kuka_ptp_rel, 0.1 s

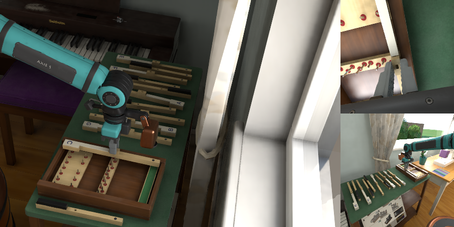R joints 21 8 101 0 71 1, 682 -234 78, 0 0 -100, 37 93 0, 13. Camera 578 -1300 1137, 18 74 -65, 98 -17 9

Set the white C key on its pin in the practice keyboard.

PTP_REL {A1 -0.06, A2 0.07, A3 0.18, A4 0.00, A5 -0.25, A6 0.05}
GRIP(0.0)
